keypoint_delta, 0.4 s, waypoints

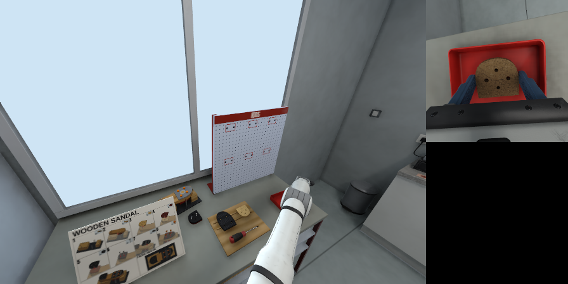R 598 807 750, 26 91 32, 40 20 -90, 75. Base. Camera 843, 0 43 90, 100 0 0

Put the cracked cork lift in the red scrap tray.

R500500500493497516507504484
